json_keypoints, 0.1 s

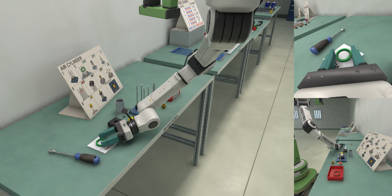R 737 191 25, 40 88 -27, 91 -41 0, 50. Base. Camera -52 676 684, 65 -61 -45, -68 -73 1
{"arm": {"points": [688.9, 86.1, 57.7, 704.7, 205.8, 25.2, 768.6, 176.8, 25.3]}, "base": [0.0, 0.0, 0.000]}

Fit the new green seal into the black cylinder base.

{"arm": {"points": [689.0, 86.2, 66.5, 706.0, 205.3, 33.8, 767.6, 177.4, 34.0]}, "base": [0.1, 0.1, 0.000]}
